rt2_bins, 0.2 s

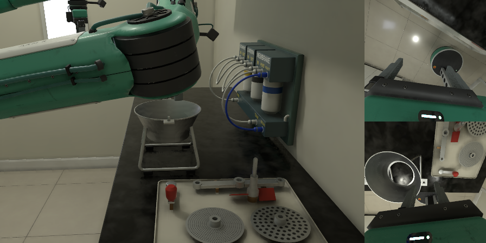R 572 -94 240, 0 0 -100, -11 -99 0, 44. L 407 475 311, 0 0 -100, 0 -100 0, 110. Base. Camera 290 -846 453, 35 87 -34, 93 -37 0

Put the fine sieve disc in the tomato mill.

0 127 93 109 128 128 119 152 128 128 128 128 128 128 0 128 128 128
